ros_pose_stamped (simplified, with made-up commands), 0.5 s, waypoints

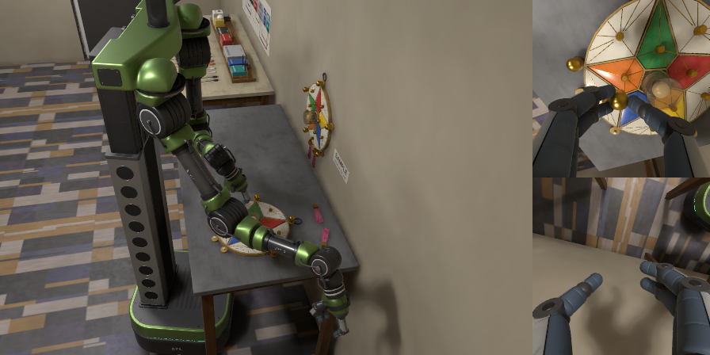R 618 -562 904, 0 0 -100, -58 82 0, 46, tips 0 -32 146, 12 31 146, -12 31 147. L 275 -68 910, 0 1 -100, 98 -19 0, 14, tips 0 15 145, 12 -16 146, -12 -16 146. Base. Camera 416 -1319 2110, -2 77 -64, 100 5 4
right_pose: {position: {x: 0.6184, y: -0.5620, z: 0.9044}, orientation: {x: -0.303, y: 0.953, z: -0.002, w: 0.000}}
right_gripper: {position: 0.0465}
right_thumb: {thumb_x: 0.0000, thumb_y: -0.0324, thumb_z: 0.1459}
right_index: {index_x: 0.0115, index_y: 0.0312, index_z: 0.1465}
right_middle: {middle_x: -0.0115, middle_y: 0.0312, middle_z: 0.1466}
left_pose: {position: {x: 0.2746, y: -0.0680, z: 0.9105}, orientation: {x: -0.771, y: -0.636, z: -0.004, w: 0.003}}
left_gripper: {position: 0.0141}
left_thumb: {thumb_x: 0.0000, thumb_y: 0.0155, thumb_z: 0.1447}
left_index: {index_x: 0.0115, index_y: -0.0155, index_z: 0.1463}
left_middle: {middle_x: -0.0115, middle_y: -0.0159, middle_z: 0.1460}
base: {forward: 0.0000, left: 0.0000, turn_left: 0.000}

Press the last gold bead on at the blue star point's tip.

right_pose: {position: {x: 0.6184, y: -0.5622, z: 0.9043}, orientation: {x: -0.303, y: 0.953, z: -0.002, w: 0.000}}
right_gripper: {position: 0.0462}
right_thumb: {thumb_x: 0.0000, thumb_y: -0.0315, thumb_z: 0.1454}
right_index: {index_x: 0.0115, index_y: 0.0306, index_z: 0.1465}
right_middle: {middle_x: -0.0115, middle_y: 0.0307, middle_z: 0.1466}
left_pose: {position: {x: 0.2469, y: -0.2035, z: 0.8971}, orientation: {x: -0.880, y: -0.474, z: 0.003, w: -0.003}}
left_gripper: {position: 0.0000}
left_thumb: {thumb_x: 0.0000, thumb_y: 0.0030, thumb_z: 0.1398}
left_index: {index_x: 0.0115, index_y: -0.0049, index_z: 0.1424}
left_middle: {middle_x: -0.0115, middle_y: -0.0060, middle_z: 0.1422}
